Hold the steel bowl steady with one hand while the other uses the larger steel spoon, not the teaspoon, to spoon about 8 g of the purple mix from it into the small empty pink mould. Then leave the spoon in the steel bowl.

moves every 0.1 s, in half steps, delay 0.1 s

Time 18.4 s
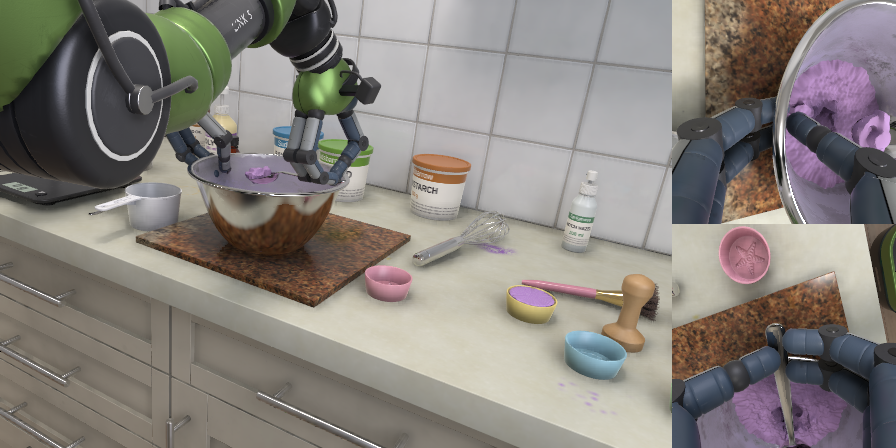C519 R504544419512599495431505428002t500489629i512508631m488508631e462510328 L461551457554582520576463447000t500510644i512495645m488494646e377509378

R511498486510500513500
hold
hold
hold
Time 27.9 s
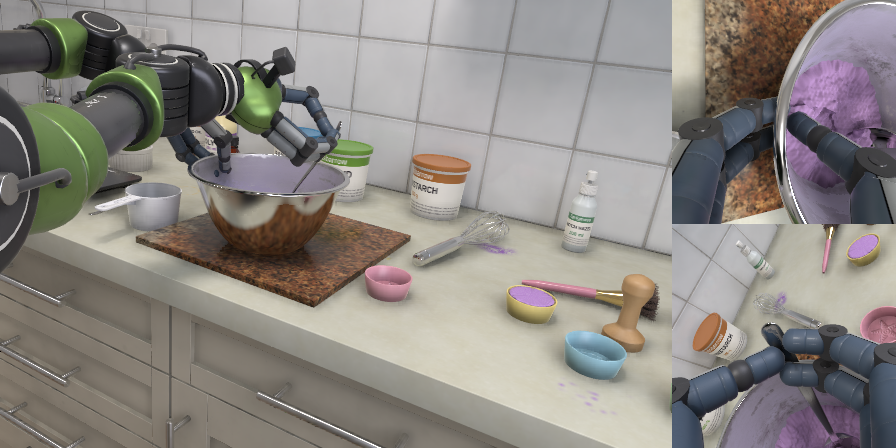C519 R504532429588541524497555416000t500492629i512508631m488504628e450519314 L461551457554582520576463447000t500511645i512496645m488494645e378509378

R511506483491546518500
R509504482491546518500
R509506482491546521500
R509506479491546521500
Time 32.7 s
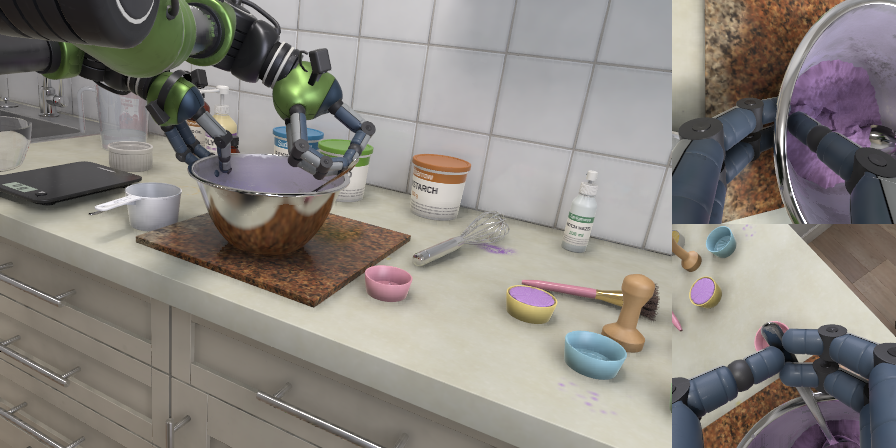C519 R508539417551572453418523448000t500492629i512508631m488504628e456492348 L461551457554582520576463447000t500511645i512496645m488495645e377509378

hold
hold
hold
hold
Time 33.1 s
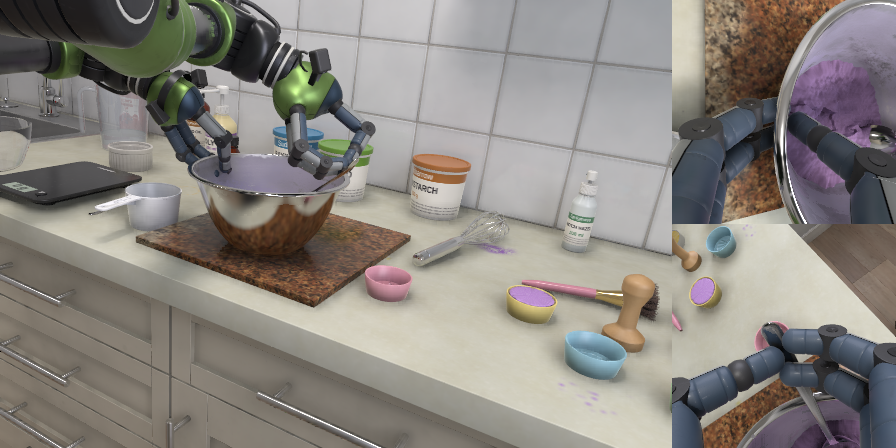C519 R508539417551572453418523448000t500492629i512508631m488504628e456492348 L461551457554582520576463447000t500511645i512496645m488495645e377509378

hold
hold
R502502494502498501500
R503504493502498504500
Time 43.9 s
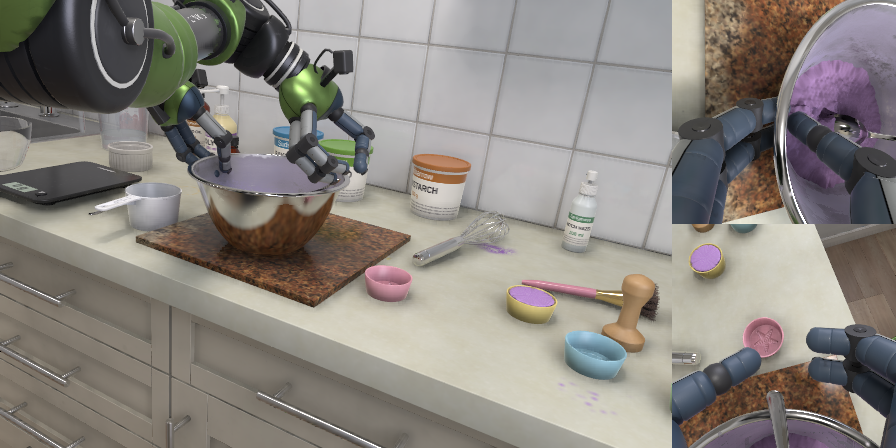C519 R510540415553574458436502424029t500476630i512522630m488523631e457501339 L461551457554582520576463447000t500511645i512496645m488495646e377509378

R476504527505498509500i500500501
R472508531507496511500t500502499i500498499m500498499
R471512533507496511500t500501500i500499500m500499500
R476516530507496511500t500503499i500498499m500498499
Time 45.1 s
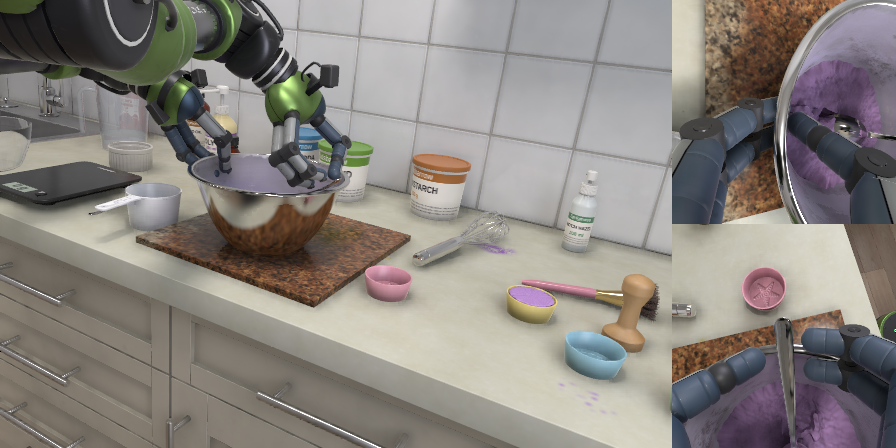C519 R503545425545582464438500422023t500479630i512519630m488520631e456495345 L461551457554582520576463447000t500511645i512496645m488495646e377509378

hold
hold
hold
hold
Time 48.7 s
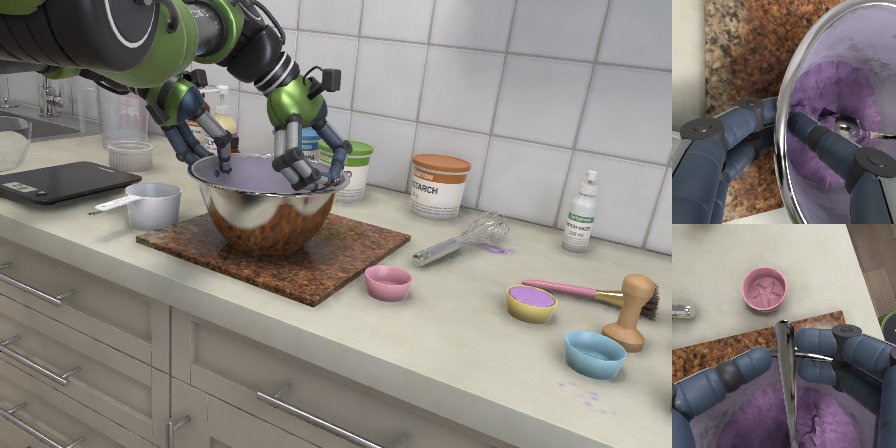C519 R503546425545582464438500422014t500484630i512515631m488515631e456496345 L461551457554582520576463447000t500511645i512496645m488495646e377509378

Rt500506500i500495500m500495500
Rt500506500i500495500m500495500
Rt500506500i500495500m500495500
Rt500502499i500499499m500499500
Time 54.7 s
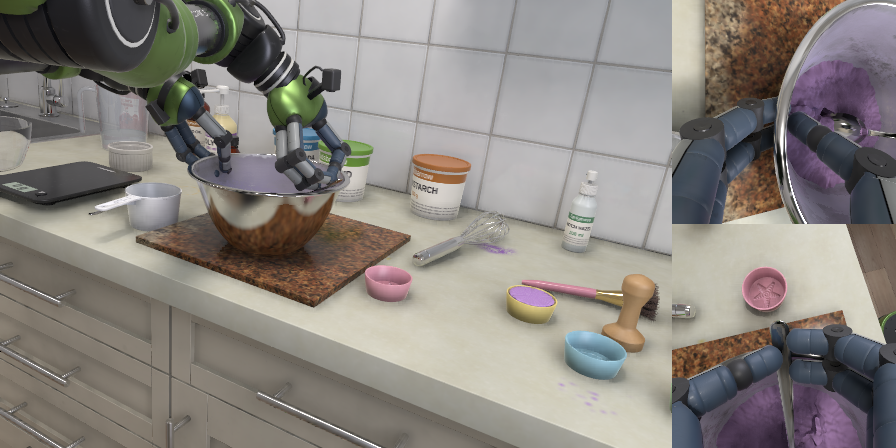C519 R503546425545582464438500422003t500490630i512510631m488510631e456496345 L461551457554582520576463447000t500511645i512496645m488495646e377509378

hold
hold
hold
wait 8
R501494496
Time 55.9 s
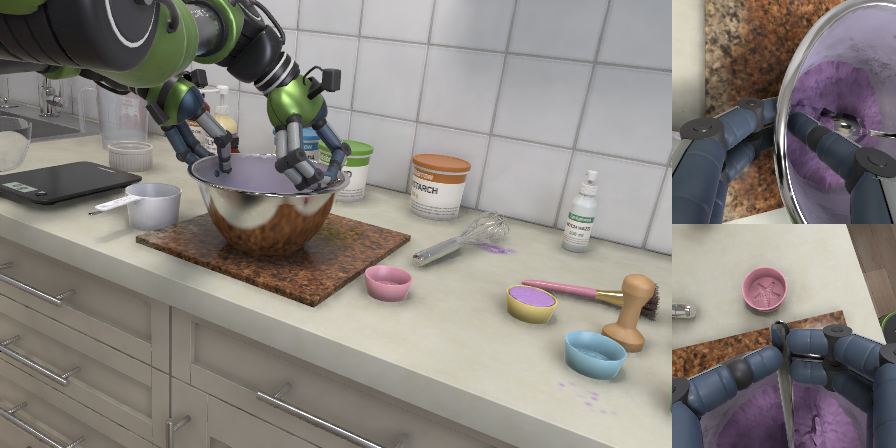C519 R503546425545582464438500422003t500490630i512510631m488510631e456495345 L461551457554582520576463447000t500511645i512496645m488495646e377509378

R501490496498500499500
R503482493495500496500
R508476491495500493500
R513466484493502489500
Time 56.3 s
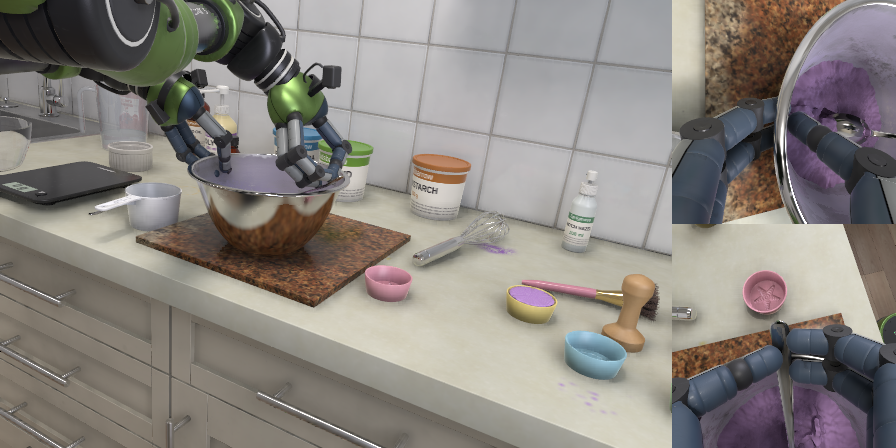C519 R504545424546581463438499422003t500490630i512510631m488510631e456495345 L461551457554582520576463447000t500511645i512496645m488495646e377509378

R518458481492502488500
R522452479487502482500
R523452478480500477500
R522456479479500472500
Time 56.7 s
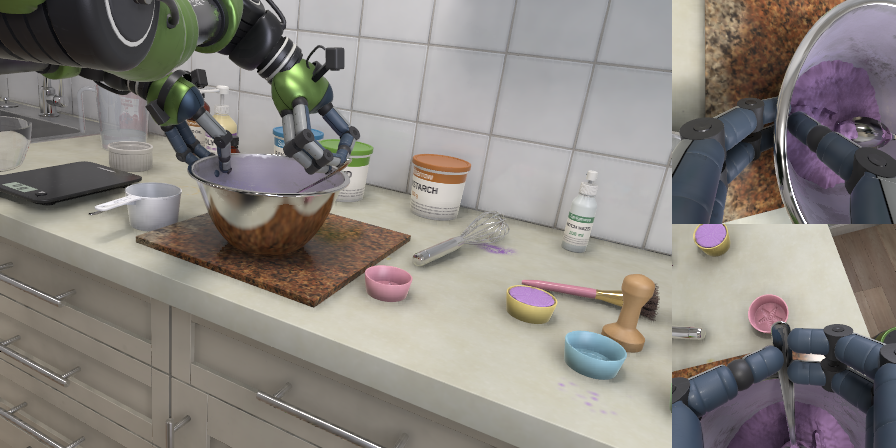C519 R507539422551575458437500422001t500492629i512512632m488507629e456495345 L461551457554582520576463447000t500511645i512496645m488495646e377509378

R517468483479500472500t500505497i500490495m500498500
R509486489482500478500
R501506496487500484500i500488493
R494520501
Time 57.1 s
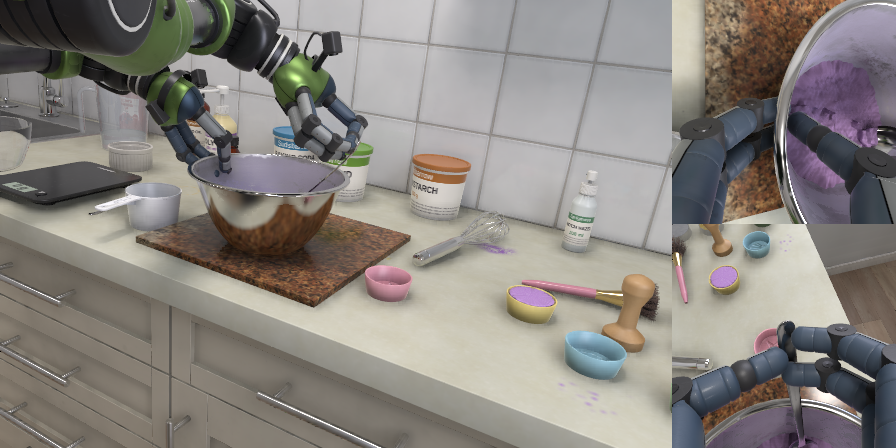C519 R509534420561562451437500422000t500494628i512513633m488505628e455493347 L461551457554582520576463447000t500511645i512496645m488495646e377509378

R490526502
R489528504502500501500
R489526504
R492520504503500503500
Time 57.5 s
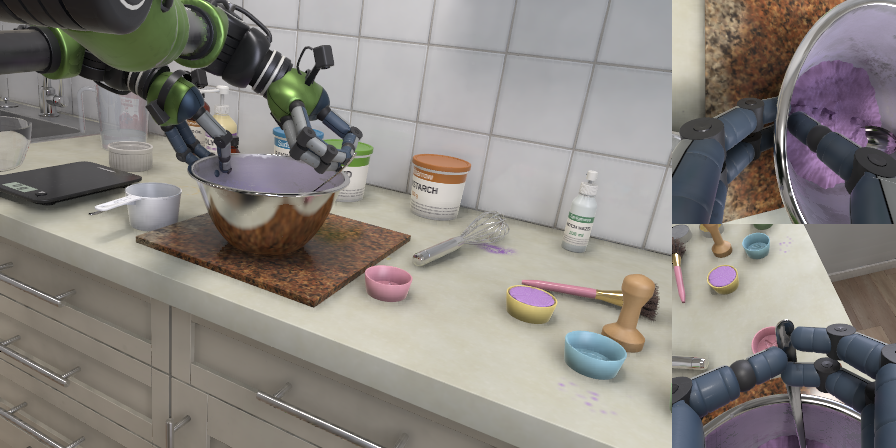C519 R508538421562560449437500422000t500493628i512513633m488505628e454490350 L461551457554582520576463447000t500511645i512496645m488495646e377509378

R494516501t500504498i500488492
R496510499
hold
R498500496
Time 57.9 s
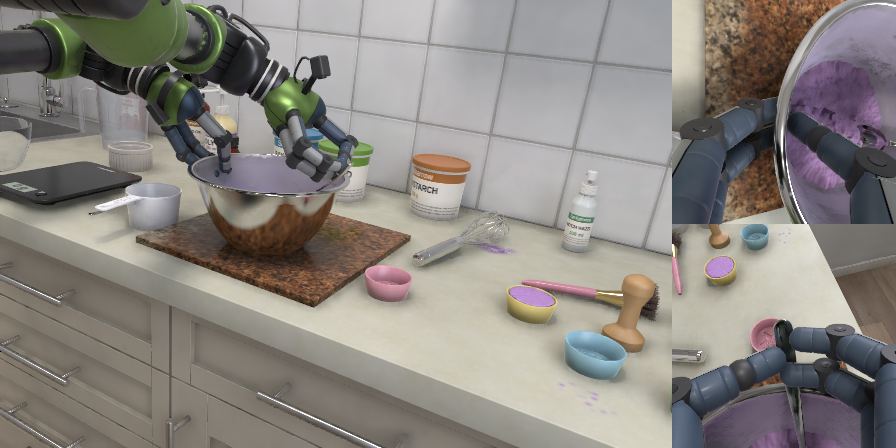C519 R507541422562561450437500422000t500492629i512512633m488504628e454488351 L461551457554582520576463447000t500511645i512496645m488495646e377509378

hold
hold
hold
hold
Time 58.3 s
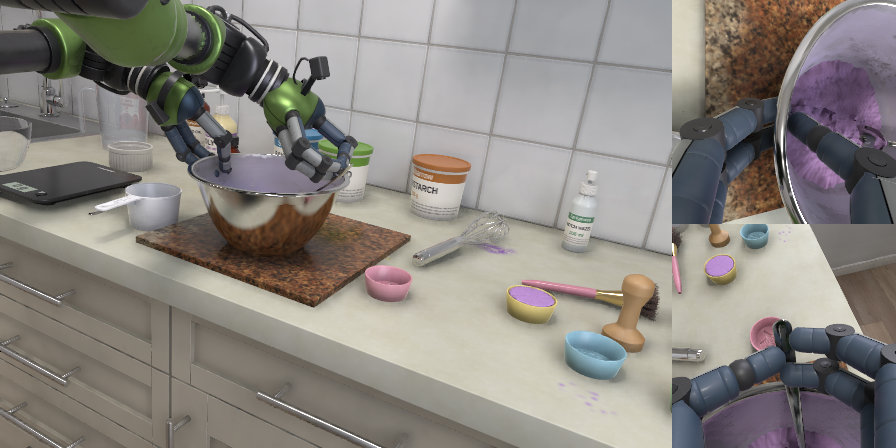C519 R507541422562561450437500422000t500492629i512512632m488504628e454487351 L461551457554582520576463447000t500511645i512496645m488495646e377509378

hold
hold
R500496497
Ri500488492m500501501
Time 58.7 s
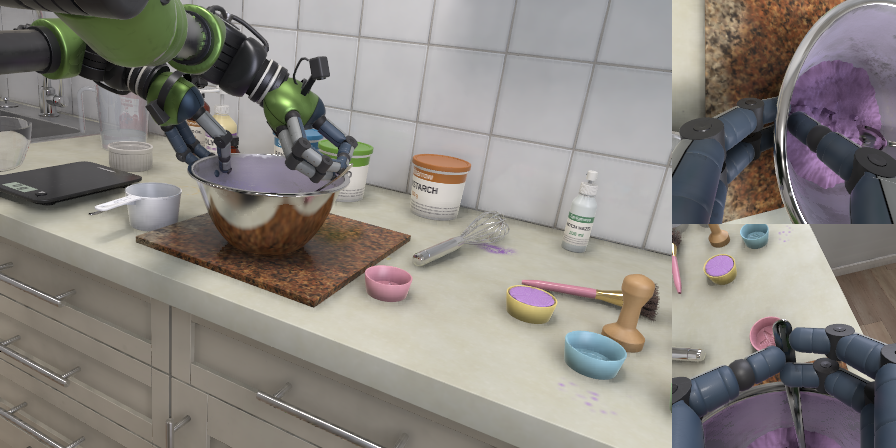C519 R507541422562561450437500422000t500492629i512512632m488504628e454487351 L461551457554582520576463447000t500511645i512496645m488495646e377509378

hold
Rt500504498i500491494
Rt500501499i500497498
Rt500499500i500501500m500501500
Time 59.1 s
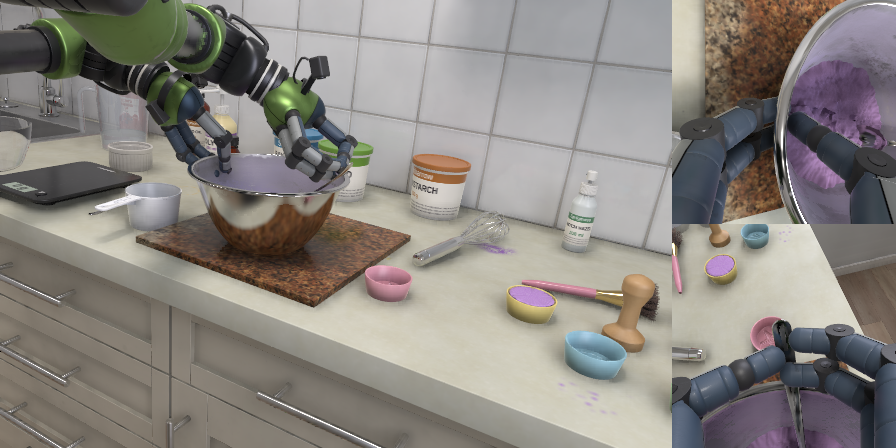C519 R507541422562561450437500422000t500492629i512512632m488504628e454487352 L461551457554582520576463447000t500511645i512496645m488495646e377509378

Rt500498500i500503500m500502500
Rt500496500i500504500m500505500
Rt500488500i500511500m500514502
Rt500483500i500514499m500519502
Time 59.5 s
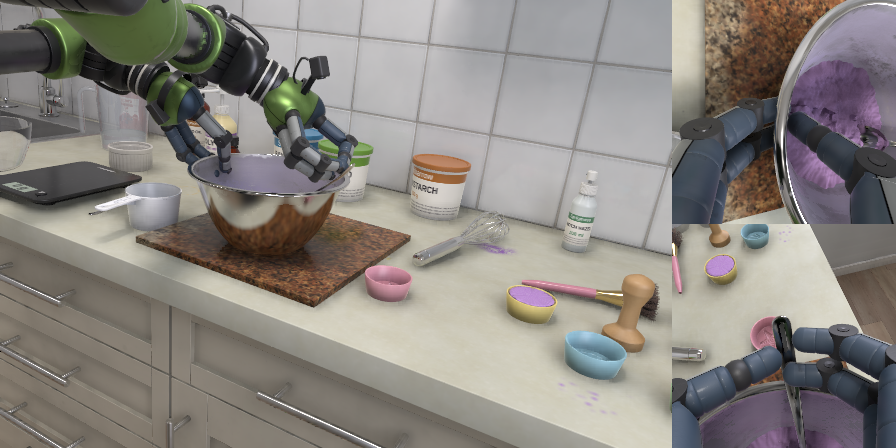C519 R507541422562561450437500422005t500489629i512515632m488507628e454487352 L461551457554582520576463447000t500511645i512496645m488495646e377509378

Ri500510499m500516502
hold
hold
hold
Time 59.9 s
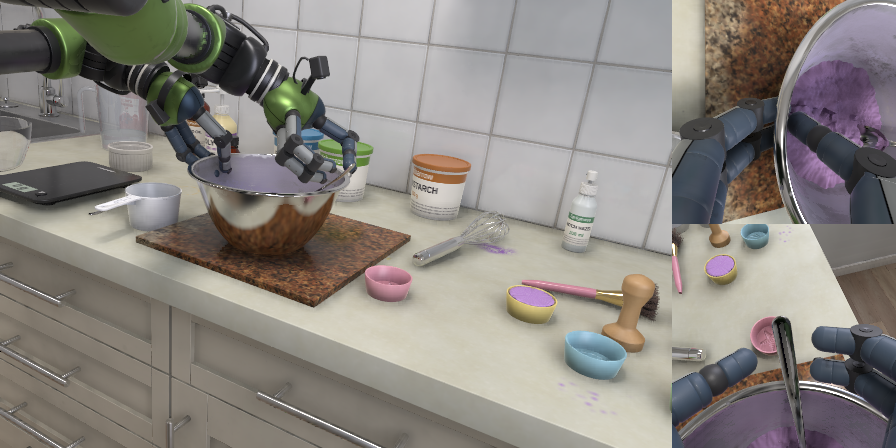C519 R507541422562561450437500422035t500473630i512526631m488525630e454487352 L461551457554582520576463447000t500511645i512496645m488495646e377509378

hold
hold
hold
R499496494
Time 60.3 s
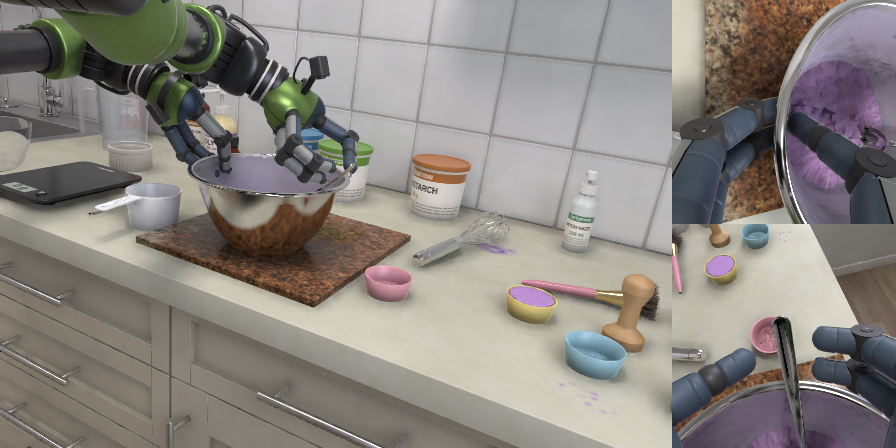C519 R507541422562561450437500422036t500473630i512526631m488525630e454487352 L461551457554582520576463447000t500511645i512496645m488495646e377509378

hold
hold
hold
hold
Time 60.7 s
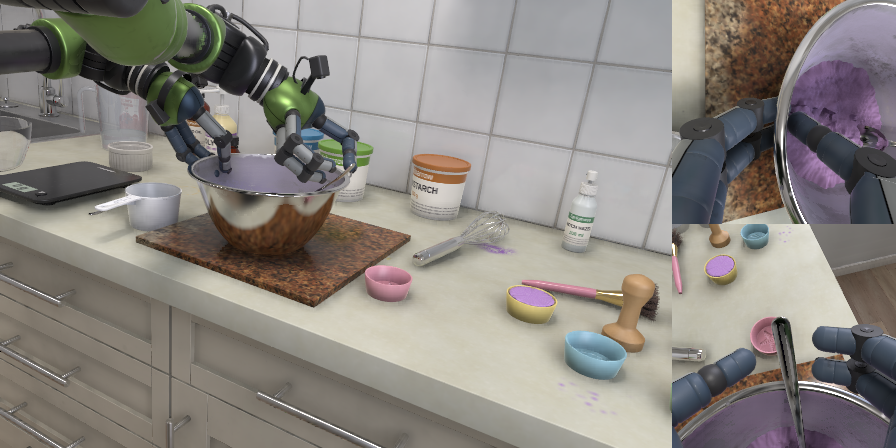C519 R507541422562561450437500422036t500473630i512526631m488525630e454487351 L461551457554582520576463447000t500511645i512496645m488495646e377509378

hold
hold
hold
hold
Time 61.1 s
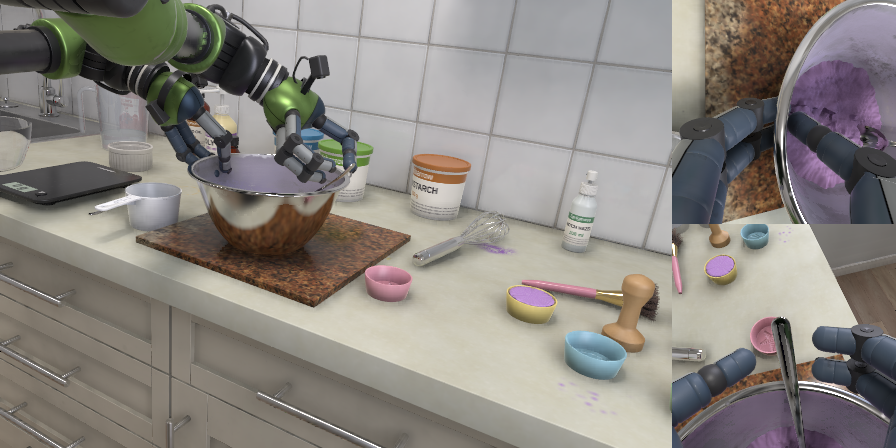C519 R507541422562561450437500422036t500473630i512526631m488525630e454487351 L461551457554582520576463447000t500511645i512496645m488495646e377509378

hold
hold
hold
hold
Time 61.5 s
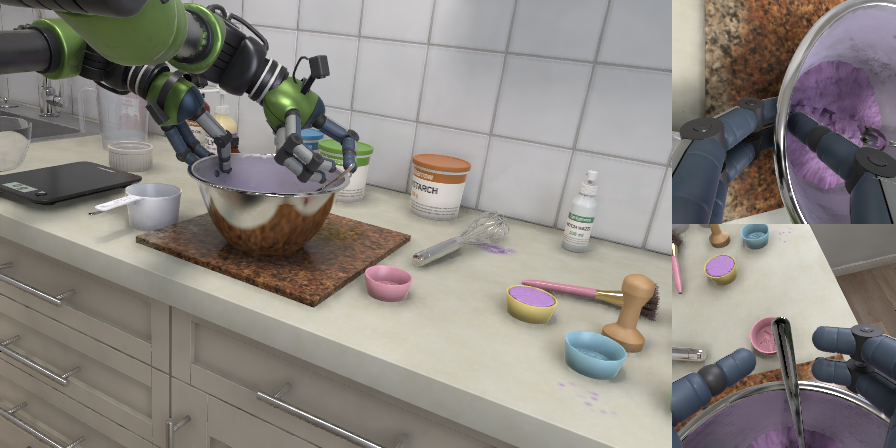C519 R507541422562561450437500422036t500473630i512526631m488525630e454487351 L461551457554582520576463447000t500511645i512496645m488495646e377509378

hold
hold
hold
hold
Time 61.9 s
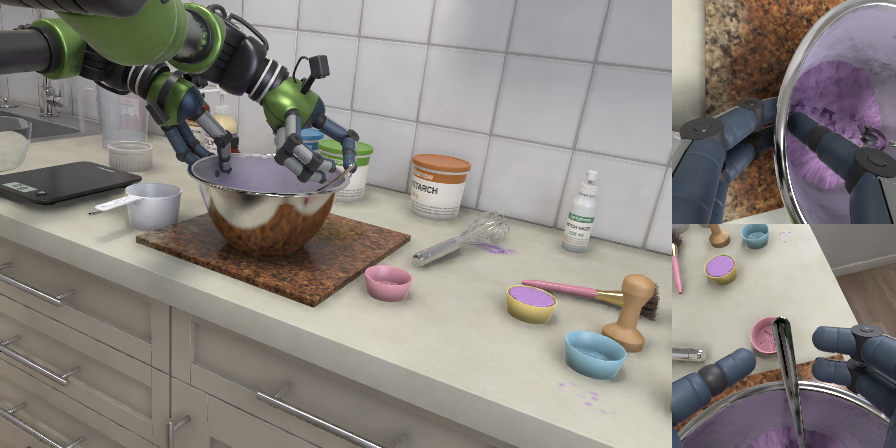C519 R507541422562561450437500422036t500473630i512526631m488525630e454487351 L461551457554582520576463447000t500511645i512496645m488495646e377509378

hold
hold
hold
hold
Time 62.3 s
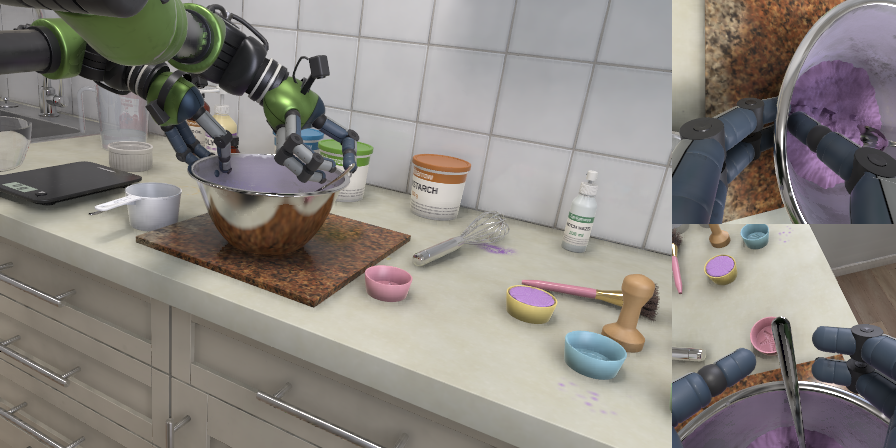C519 R507541422562561450437500422036t500473630i512526631m488525630e454487351 L461551457554582520576463447000t500511645i512496645m488495646e377509378

hold
hold
hold
hold
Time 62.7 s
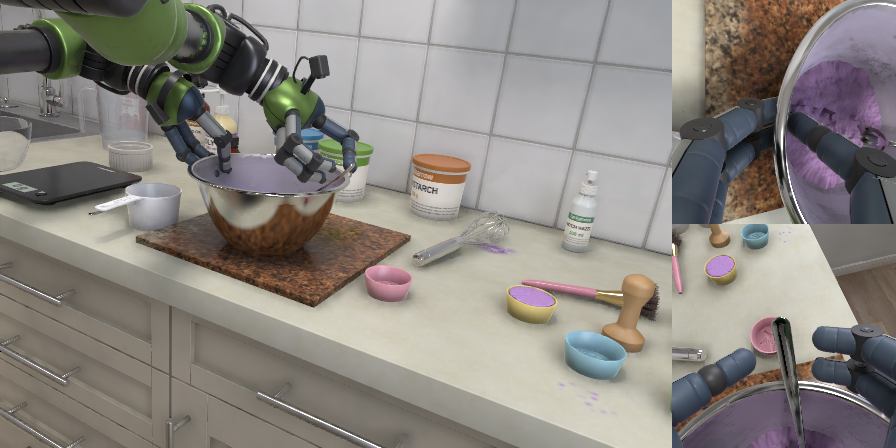C519 R507541422562561450437500422036t500473630i512526631m488525630e454487351 L461551457554582520576463447000t500511645i512496645m488495646e377509378

hold
hold
hold
hold
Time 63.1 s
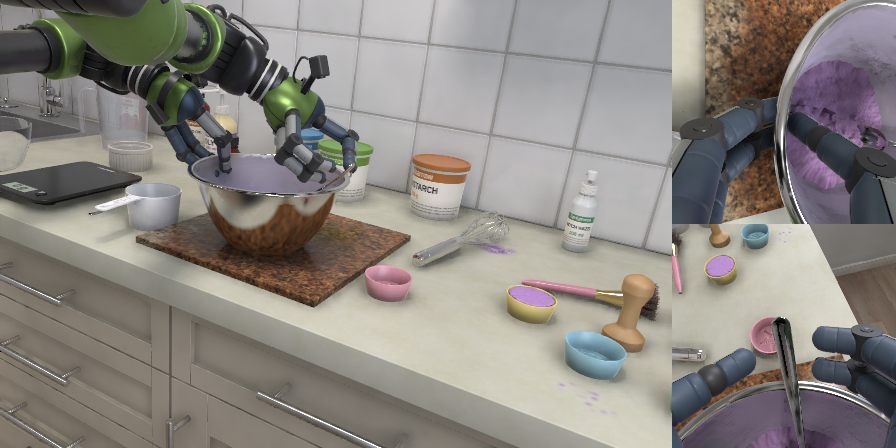C519 R507541422562561450437500422036t500473630i512526631m488525630e454487351 L461551457554582520576463447000t500511645i512496645m488495646e377509378

hold
hold
hold
hold
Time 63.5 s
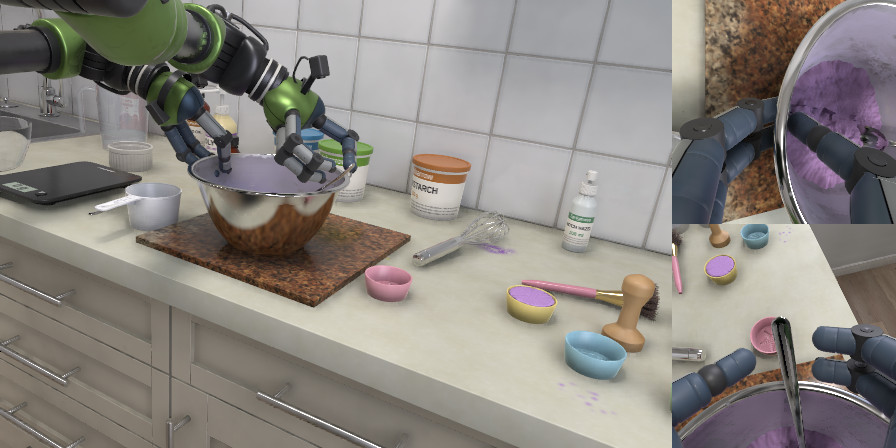C519 R507541422562561450437500422036t500473630i512526631m488525630e454487351 L461551457554582520576463447000t500511645i512496645m488495646e377509378

hold
hold
hold
Rt500496504i500504503m500505504
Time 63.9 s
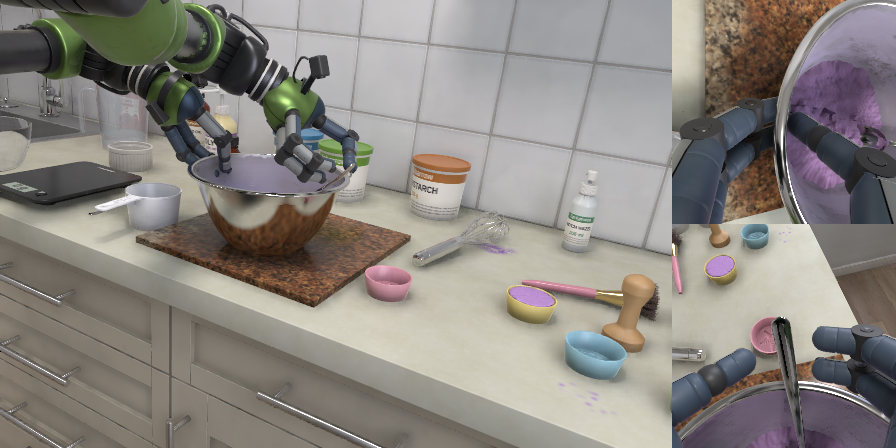C519 R507541422562561450437500422036t500473630i512526631m488525630e454487351 L461551457554582520576463447000t500511645i512496645m488495646e377509378

Rt500482513i500516512m500517513
Rt500465516i500534516m500534516
Rt500461511i500536512m500537512
Rt500474504i500529503m500530503
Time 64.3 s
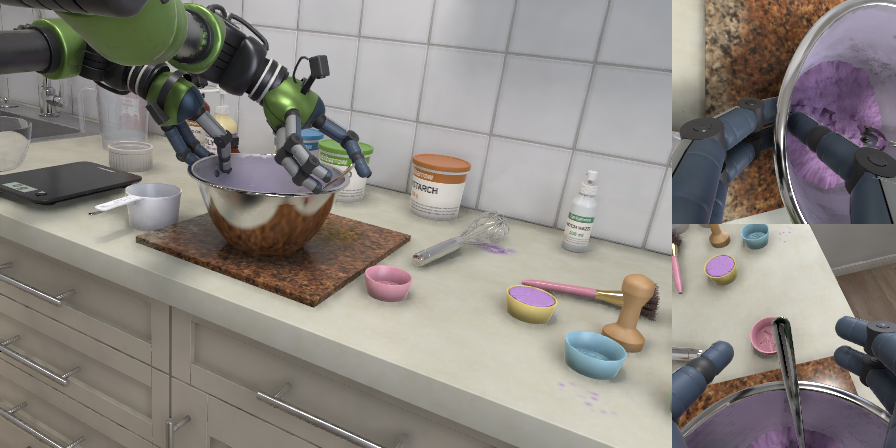C519 R507541422562561450437500422087t500447645i512551646m488551646e454487351 L461551457554582520576463447000t500511645i512496645m488495646e377509378

Rt500488500
Rt500494499i500507499m500507499
Rt500496499
hold
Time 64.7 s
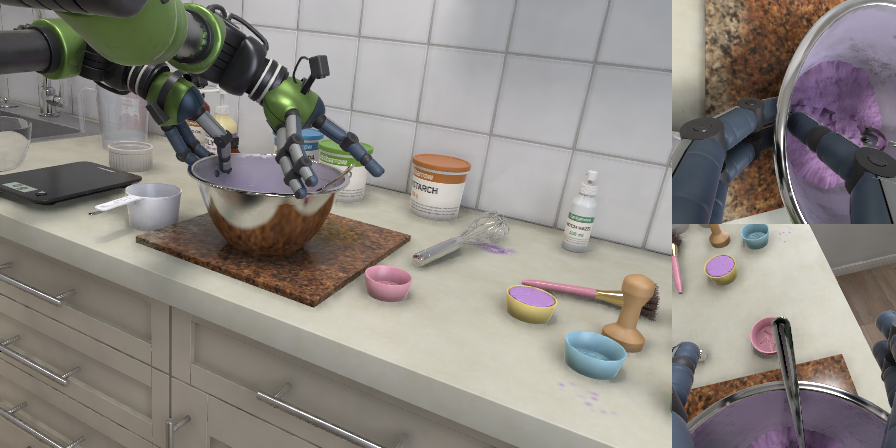C519 R507541422562561450437500422126t500427646i512573647m488574646e454487351 L461551457554582520576463447000t500511645i512496645m488495646e377509378

R499498494503498500500t500505500i500495500m500495500
R499498494505494497500t500505500
R498498493509488495500t500511500i500490500m500489500
R498496493513480490500t500502500i500499500m500499500
